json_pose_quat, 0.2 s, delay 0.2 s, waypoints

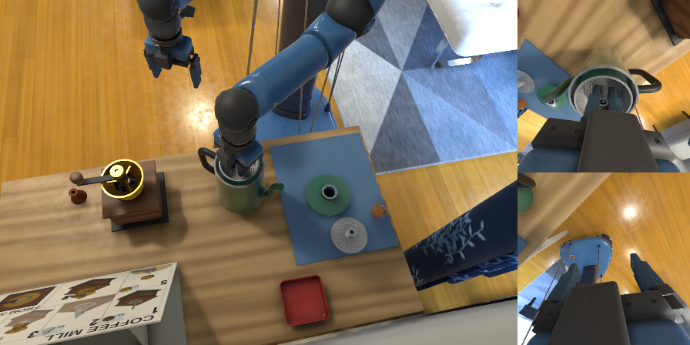R 358 -243 968, 0 0 -100, 0 -100 0, 94. L 543 -25 957, 0 0 -100, -46 -89 0, 16. Base. Camera 897 102 1739, -41 -9 -91, -28 96 2
{"right": {"position": [0.358, -0.243, 0.968], "rotation": [0.000, 1.000, -0.002, 0.001], "gripper": 0.094}, "left": {"position": [0.543, -0.025, 0.957], "rotation": [0.001, 0.972, -0.235, -0.002], "gripper": 0.016}, "base": [0.000, 0.000, 0.000]}

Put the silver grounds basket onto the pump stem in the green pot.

{"right": {"position": [0.358, -0.243, 0.969], "rotation": [0.000, 1.000, 0.000, 0.000]}, "left": {"position": [0.543, -0.025, 0.938], "rotation": [0.004, 0.972, -0.237, 0.004], "gripper": 0.000}}
